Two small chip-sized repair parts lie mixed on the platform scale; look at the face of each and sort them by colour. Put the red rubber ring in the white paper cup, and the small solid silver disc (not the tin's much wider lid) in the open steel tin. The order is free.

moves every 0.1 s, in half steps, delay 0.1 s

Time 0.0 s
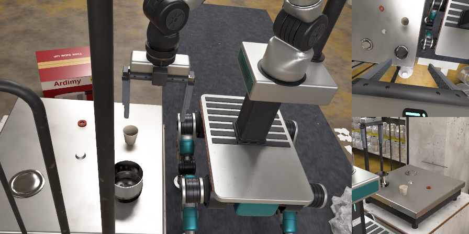C542 R504641405500600501600500502128e568521443

hold
R494506506
R485516515
R465532532
R446548549500500500492
R431564565
R422576578500500500489
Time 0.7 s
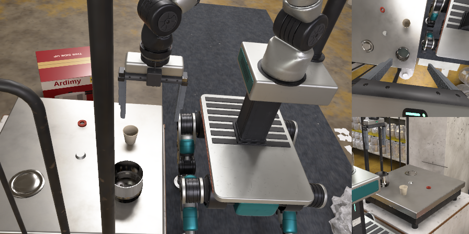C542 R500645409500600501600500502120e564523443

R416582584
R412582586500500500489
R412582586
R414582588500500502488
R416582588
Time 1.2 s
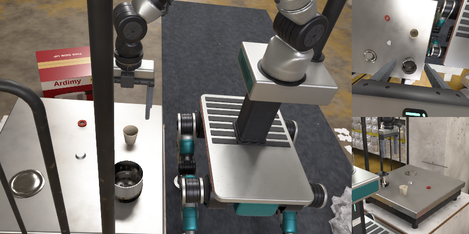C542 R484660425501600501600499502098e549533445

R414582590500500502489
R412582590
R414582590500500502489
R414582592
R410582594500500502490
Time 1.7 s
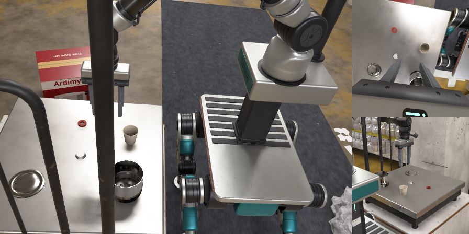C542 R467676442501600501600499502064e533547451

R408582595
R410586594
R416592590
R422600584
R435606567
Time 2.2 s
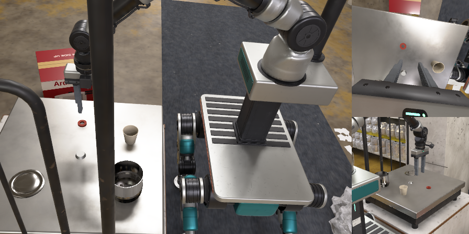C542 R450693460501600501600499502054e519567461

R452606548
R471592529
R485572513
R494546504
hold
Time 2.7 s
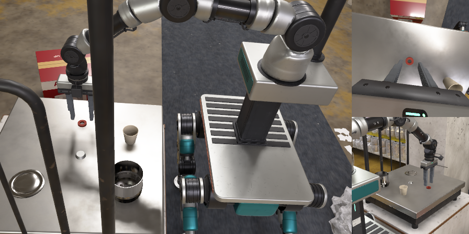C542 R441712470501600501600499502054e513590467

R498510500
hold
hold
hold
R500508500
R500514498
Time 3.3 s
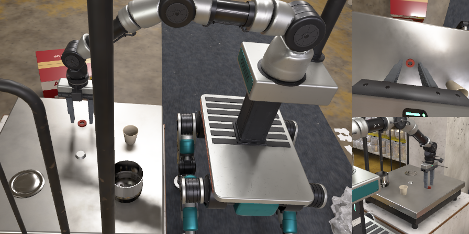C542 R440715470500600501600500502054e513593468

R500518498
R498518498
R498512498
hold
hold
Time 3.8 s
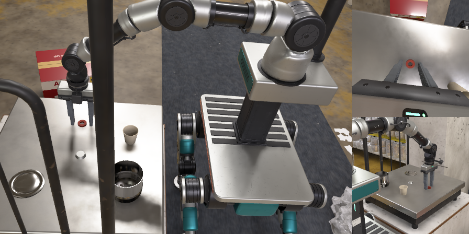C542 R440717470500600501600500502054e513596467

R500500500500498500460
R500500500500498500460
R500500500500500500460
R500500500500500500490
R500500500500500500490
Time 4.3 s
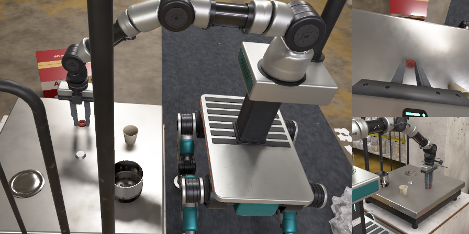C542 R440718469500600501600500503031e513596467

R500500500500500500490
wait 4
R500484500
R502464500
R512434497
R528414493
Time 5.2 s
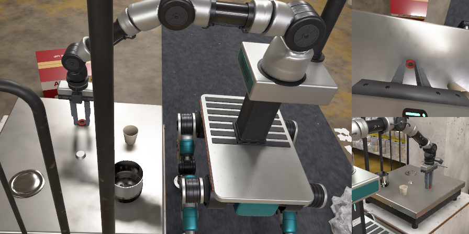C542 R440716470500600501600500503031e513594467

R557414481
R585428470
R608454461
R624476456
R630492456
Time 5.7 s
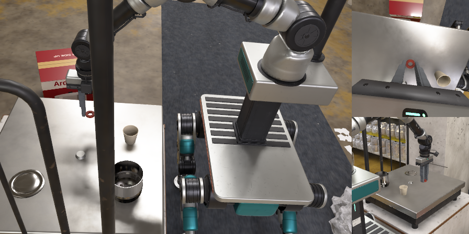C542 R451702466499600501600501503031e518571465

R634498458
R634500458
R626502460
R602508465
R573512474
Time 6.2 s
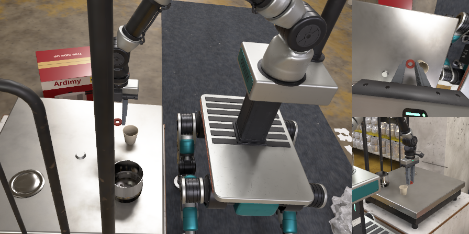C542 R476701457499600501600501503031e525555459

R541510486
R520506493
hold
hold
hold
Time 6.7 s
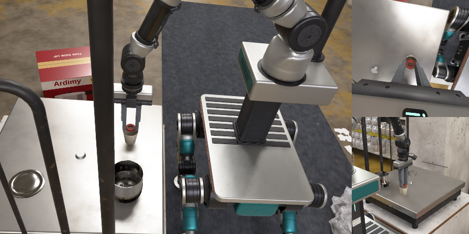C542 R486702454500600501600500503031e527553457

hold
R500508500
R500514502500500500515
R500514502500500500512
hold
hold
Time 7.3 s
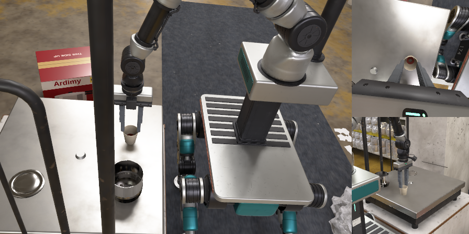C542 R486704454500600501600500503043e526554457

R500498498
R492490494
R479482487500500500505
R447486473e497514476
R416496454500500500506
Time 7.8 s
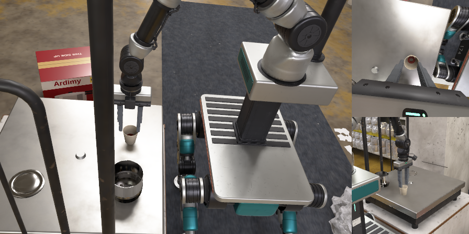C542 R484703453500600501600500503048e527554456

R389508439
R377516432
R370520428
R370524430
R383536438
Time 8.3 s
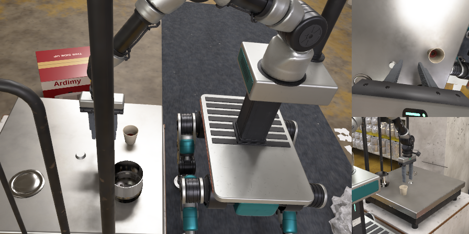C542 R462704441501600501600499503054e522566449

R401546447
R434548463
R461542478
R482528491
hold
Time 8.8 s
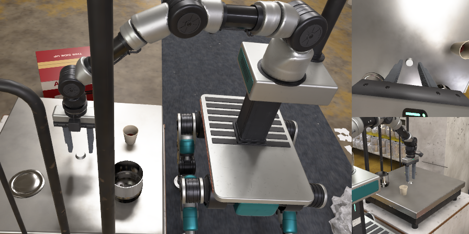C542 R447712433501600501600499503054e517588446

hold
hold
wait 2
R500510500
R502520500
R502526500
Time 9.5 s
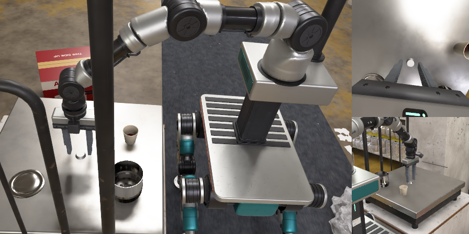C542 R446714433500600501600500503054e517591446

R500522498
hold
R500508500
hold
R500502500500500500475
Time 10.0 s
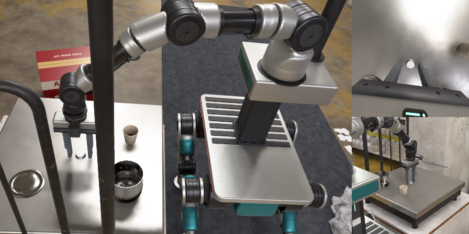C542 R447718432500600501600500503054e516594446

R500500500
hold
hold
hold
hold
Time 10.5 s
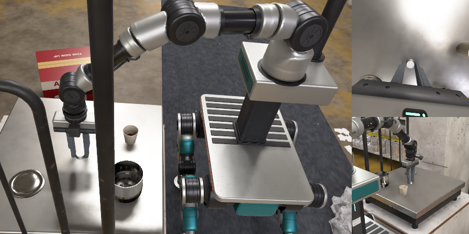C542 R447717432500600501600499503032e516594446

R512504499
R530504499
R560504495
R588504494
R612502491
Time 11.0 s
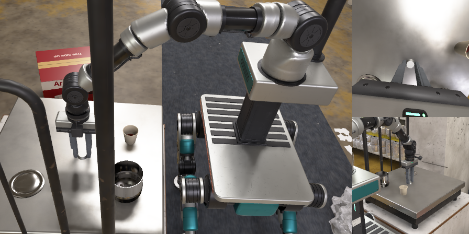C542 R450717432500600501600500503031e517590445

R630502490
R638502487
R642500489
R644502489
R644502491
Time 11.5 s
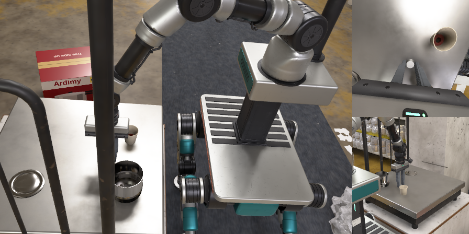C542 R473717430500600501600500503031e522573441

R642502491
R638502493
R632502494
R620502494
R598502495
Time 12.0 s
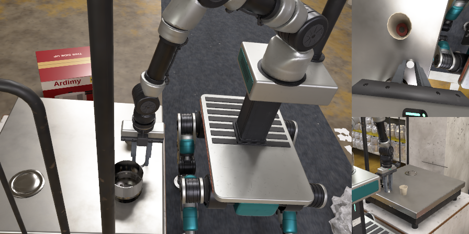C542 R499717429500600501600500503031e528563437

R572502497
R544502498
hold
R510502498
hold
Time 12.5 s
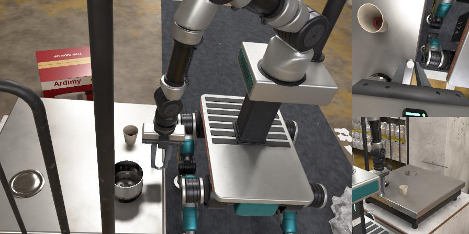C542 R513717428500600501600500503031e531559434

hold
hold
R500504500500500500511
hold
hold
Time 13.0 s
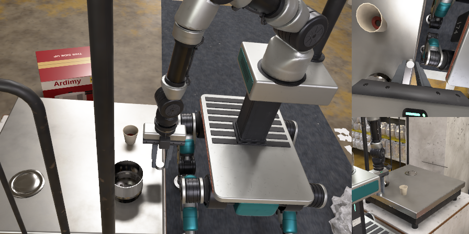C542 R513717428500600501600500503032e531559434

R498500498
R498500498500500502500
R500502498499500514500
R502506500497500526500
R506508502498500538500e518506463
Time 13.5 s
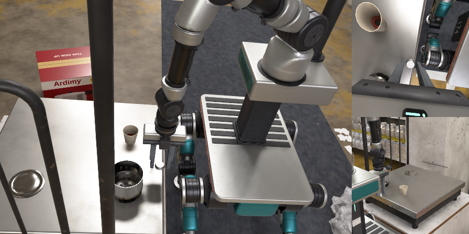C542 R513718428498600501600502503042e531560433

R506508502498500542500e520514453
R504506502498500542500e520522449
R504504504500500538500
R504502502499500530500
R502502502499500522500
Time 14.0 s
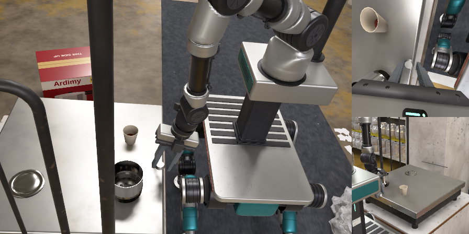C542 R514719428473596499596527502042e535562425

hold
hold
hold
R502500500500500500487
hold
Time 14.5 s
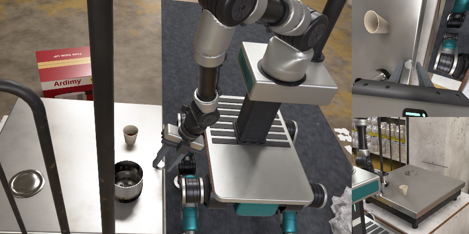C542 R514719428464593499593536502042e536565421

hold
hold
hold
hold
R500486500e504486506
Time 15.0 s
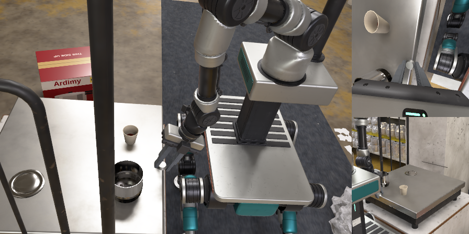C542 R515719428464593499593536502031e536565421

R498468500e511466512
R486440501502500492500e519432529
R470418499501500484500
R450400496501500478500
R435392489501500474500
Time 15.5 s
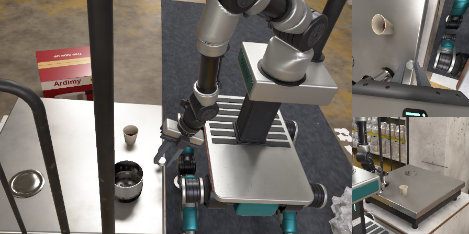C542 R513712428467594499594533502032e539557424

R425394474501500472500
R420404454503500472500
R422428428503500472500
R429452405503500472500
R439476393501500472500
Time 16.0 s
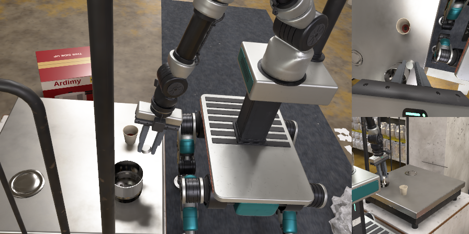C542 R499693422484599500599516503031e546542431

R449492392501500474500
R460504412501500482500
R473510435
R484510463
hold
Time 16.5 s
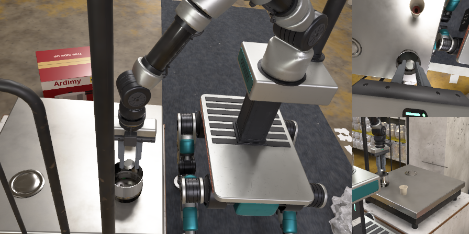C542 R489691403500600501600500503031e543552424

hold
hold
hold
hold
R500520500
R500544500
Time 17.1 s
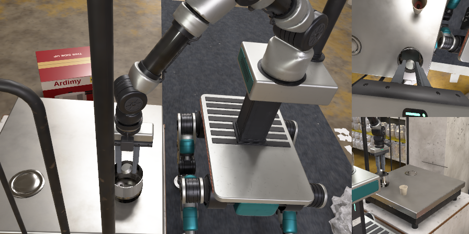C542 R488692401500600501600500503031e542554423

R498580500
R498606500
R498606502e467580484
R500592502e473570487
R498566502e484550491
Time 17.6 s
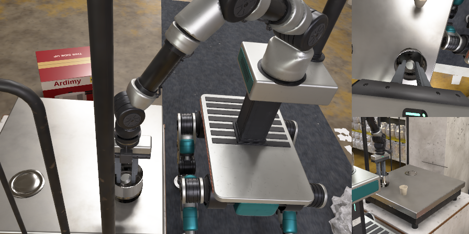C542 R488706401500600501600500503031e537564420

R500548500498500500509e488538495
Re494522496
R500514500
R500506500500500500500
hold
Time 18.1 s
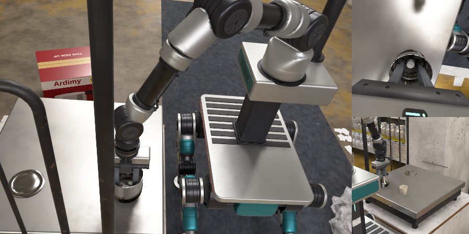C542 R488716401500600501600500503040e535571419

hold
hold
R500484500
R500464502
R500432502
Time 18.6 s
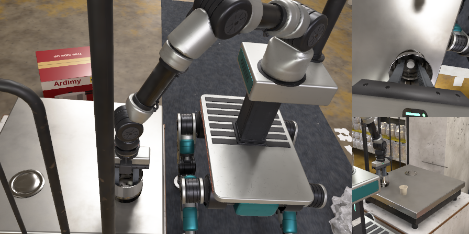C542 R488715401500600501600500503040e535572419

R500408502
R500388500
R500378500500500500510
R500376500
R498380500502500500515
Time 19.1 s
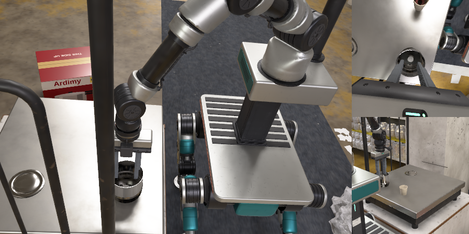C542 R488696401500600500600500503051e540558422

R500398500502500498500
R502422498
R502452500
R502476500
R500490500
